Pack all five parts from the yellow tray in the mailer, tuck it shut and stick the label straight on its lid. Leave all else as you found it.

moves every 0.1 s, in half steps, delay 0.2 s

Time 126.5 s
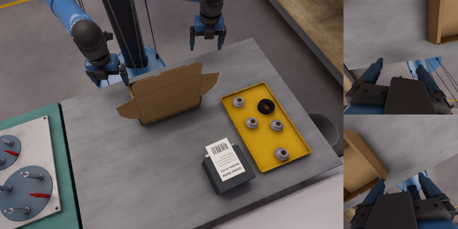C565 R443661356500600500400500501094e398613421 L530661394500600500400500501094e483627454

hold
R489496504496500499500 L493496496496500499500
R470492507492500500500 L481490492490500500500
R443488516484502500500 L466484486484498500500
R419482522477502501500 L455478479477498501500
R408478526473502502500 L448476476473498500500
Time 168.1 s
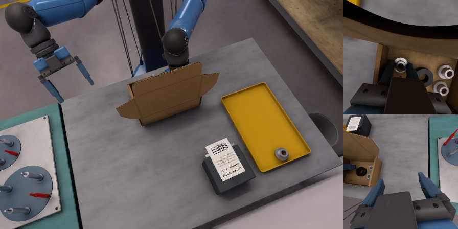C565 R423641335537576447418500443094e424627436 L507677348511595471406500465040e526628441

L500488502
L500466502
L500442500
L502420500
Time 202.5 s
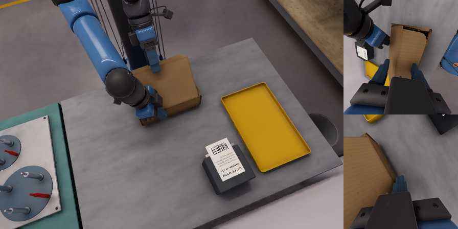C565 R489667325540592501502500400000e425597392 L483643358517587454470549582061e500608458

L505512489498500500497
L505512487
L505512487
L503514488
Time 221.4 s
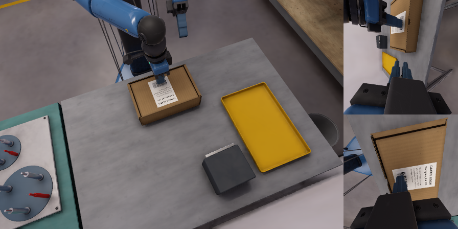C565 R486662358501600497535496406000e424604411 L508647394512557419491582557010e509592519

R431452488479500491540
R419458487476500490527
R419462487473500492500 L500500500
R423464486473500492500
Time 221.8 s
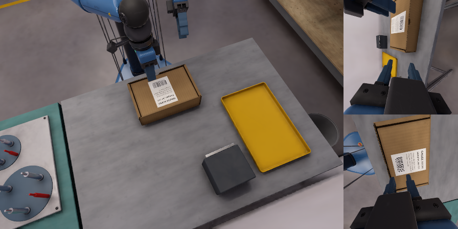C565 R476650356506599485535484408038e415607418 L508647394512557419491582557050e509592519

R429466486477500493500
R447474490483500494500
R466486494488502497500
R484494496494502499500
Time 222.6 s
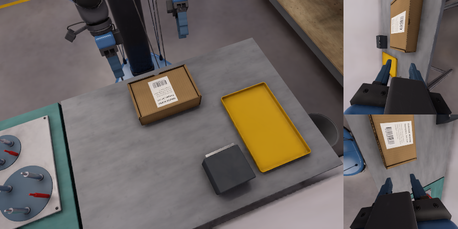C565 R455640352514591462532459414050e398608434 L508647394512557419491582557050e509592519

hold
L500498502
L497498503
hold
L500500500
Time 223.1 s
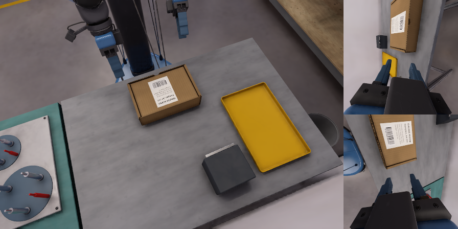C565 R455640352514591462532459414050e398608434 L508646394512557419491582557050e509592519

hold
hold
hold
hold
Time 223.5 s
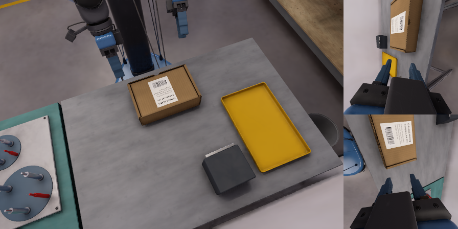C565 R455640352514591462532459414050e398608434 L508646395512557419491582557050e510592519

hold
hold
hold
hold
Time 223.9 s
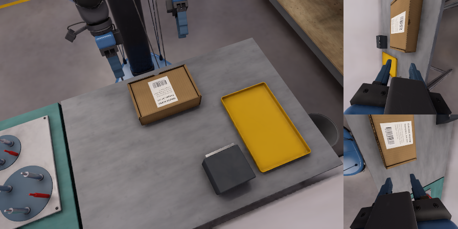C565 R455640352514591462532459414050e398608434 L508646395512557419491582557050e510592519

hold
hold
hold
hold
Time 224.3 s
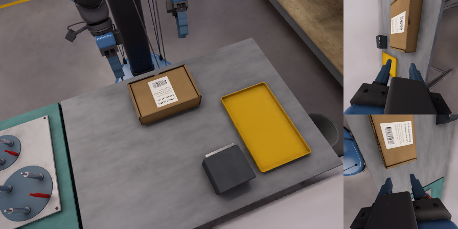C565 R455640352514591462532459414050e398608434 L508646395512557419491582557050e510592519

done
